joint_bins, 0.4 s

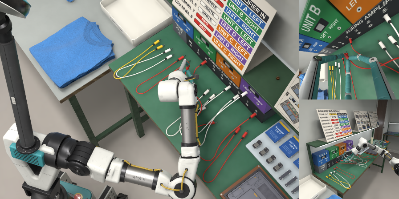R joints 9 82 42 112 -100 76 17, 635 -452 86, 73 1 -68, -68 -1 -73, 12, tips 0 -24 199, 6 1 197, -7 0 197. Torso joints 120. Base. Camera -341 -786 1829, 41 22 -89, 33 -94 -9

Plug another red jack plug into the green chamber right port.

123 170 118 132 108 133 212 22 128 128 128 128 128 128 128 128 128 128 128 128 128
